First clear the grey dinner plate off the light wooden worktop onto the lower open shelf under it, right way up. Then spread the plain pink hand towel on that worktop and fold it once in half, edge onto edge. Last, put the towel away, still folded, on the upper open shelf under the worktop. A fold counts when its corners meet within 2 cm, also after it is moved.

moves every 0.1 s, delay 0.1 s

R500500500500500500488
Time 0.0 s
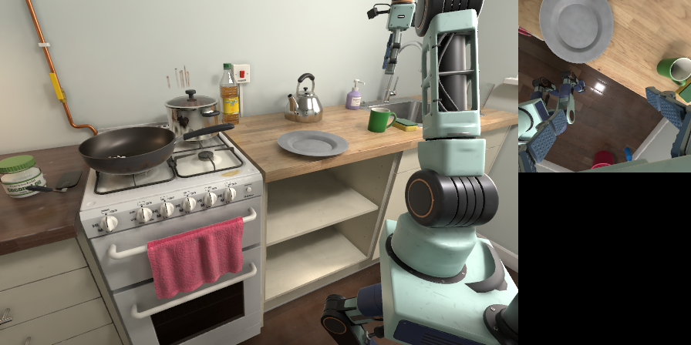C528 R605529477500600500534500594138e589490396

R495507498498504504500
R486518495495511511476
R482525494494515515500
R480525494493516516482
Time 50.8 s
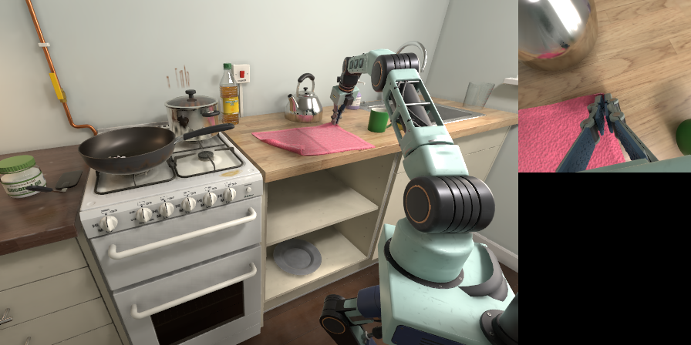C528 R589591549500588548593483532003e587523427

R499501521508497498500
hold
hold
hold
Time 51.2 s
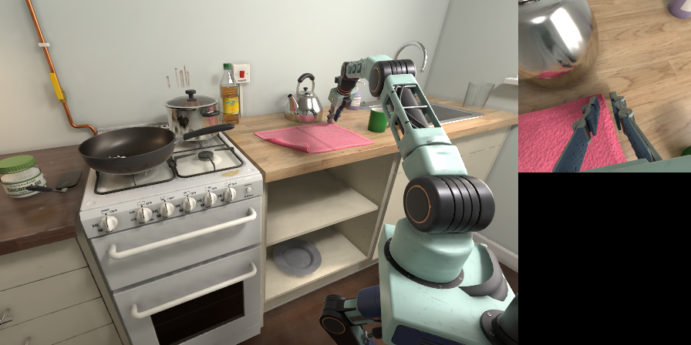C528 R589591556500583555592478533030e587527429

R500501500
R500497499
R500481496
R498464491499500500500
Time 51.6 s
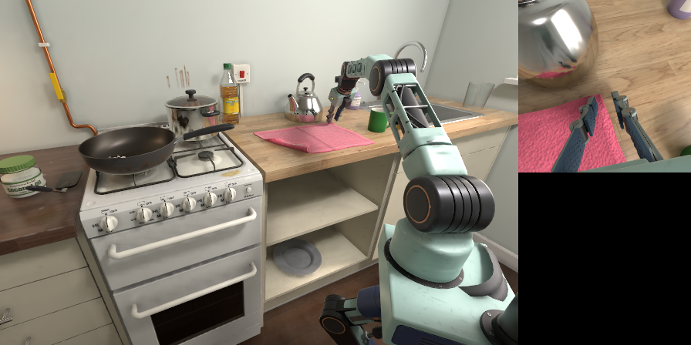C528 R589590556500583555592478533030e587526429

R489467480497500500500
R479482469494499500500
R472492461492499500500
R470495458491499500500
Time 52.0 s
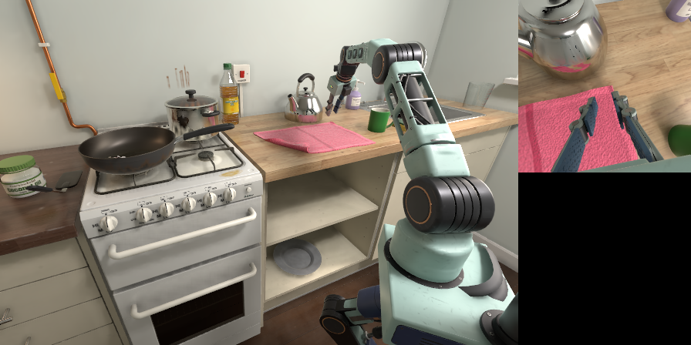C528 R583579545500586551591480535030e585518423

R470497457490499499500
R470498457490499499503
R470498457491499500500e492482480
R470497457491499500500e494484481
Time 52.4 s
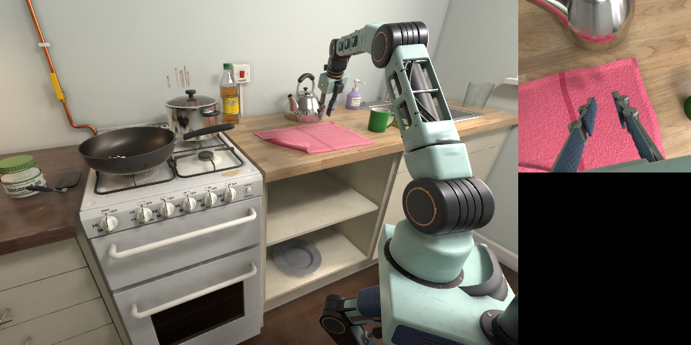C528 R570577526500592539591484539033e579507413

R470497457490499500500
R469497457490499500500
R470497458490499500500
R470497457490499500500
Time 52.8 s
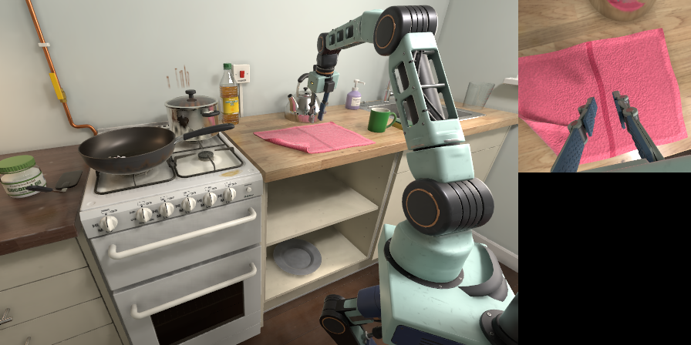C528 R556575507500596527590489542033e575500404

R469498457490499500500
R469497457491499500500
R470497457491499500500
R470497457490499500500
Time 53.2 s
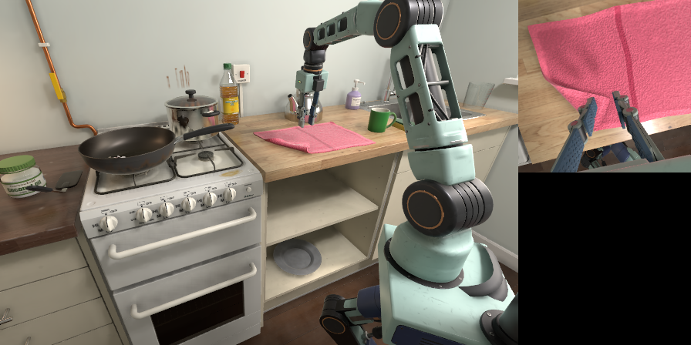C528 R543574488500599513590494544033e572496396

R469497458490499500500
R472497461491499500500
R483498475
R494500492498500500500
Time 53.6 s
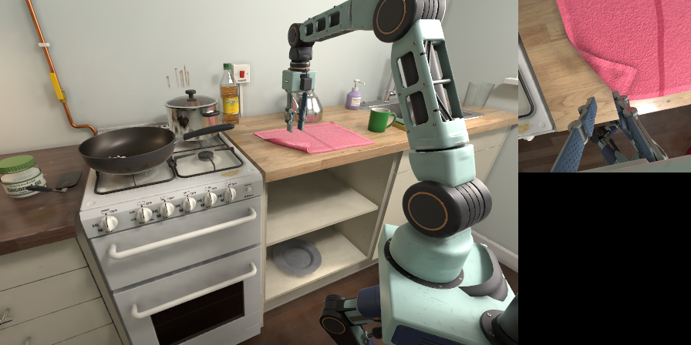C528 R531573470500600501589500546033e569494391

hold
R500500501
hold
hold
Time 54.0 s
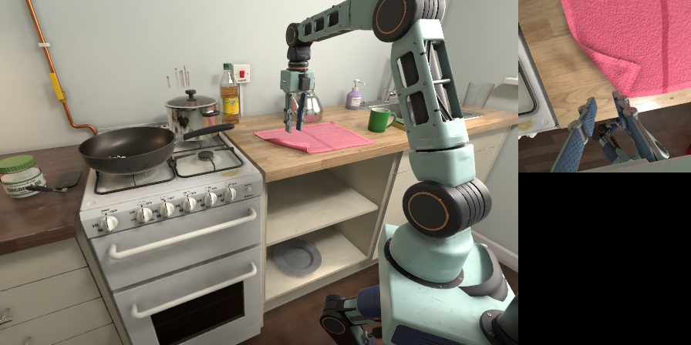C528 R530573470500600500589500546033e569493390

hold
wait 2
R512510512500498500500
R524520524500496500500
R529525529499495500500
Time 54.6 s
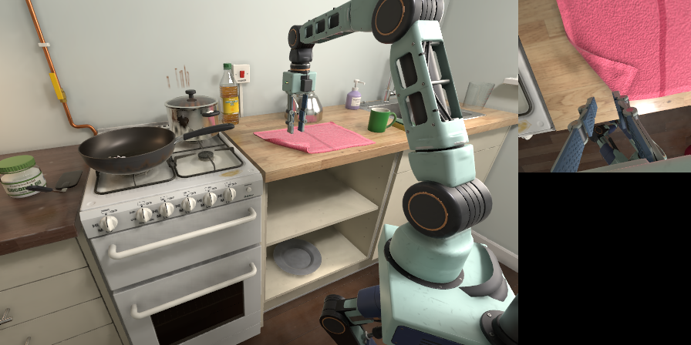C528 R534575473500600500588500548033e569494392

R527523527500495500500
R524523524501495500500
R520523519501496500500
R511522511
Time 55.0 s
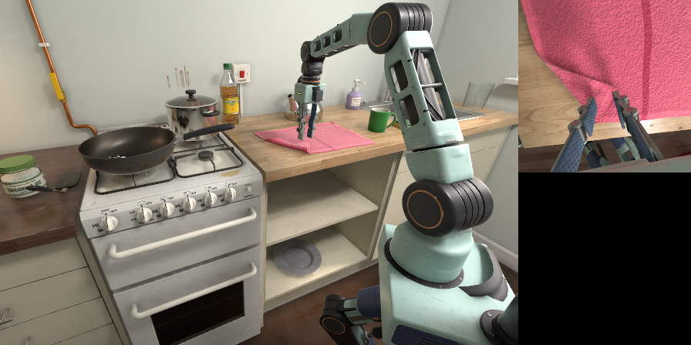C528 R545586484500600500584500554033e571499401

R504520504
R501512501
R500504500
hold
